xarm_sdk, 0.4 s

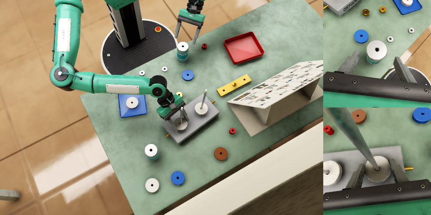R 762 -137 61, 66 12 -74, 18 -98 0, 56. L 442 86 131, 38 -55 -74, -82 -58 0, 78. Base. Camera 1042 -342 1155, -33 15 -93, 51 86 -5
right.set_servo_cartesian([762.4, -137.2, 61.5, 179.9, -42.0, 10.5])
right.set_gripper_position(435)
left.set_servo_cartesian([441.8, 86.0, 130.5, 179.7, -42.0, -54.4])
left.set_gripper_position(600)
base.move(0.0, 0.0, 0.0)

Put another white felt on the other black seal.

right.set_servo_cartesian([762.0, -136.5, 61.4, 180.0, -42.1, 10.5])
right.set_gripper_position(605)
left.set_servo_cartesian([441.8, 86.1, 130.5, 179.7, -42.0, -54.4])
base.move(0.1, 0.0, 0.0)
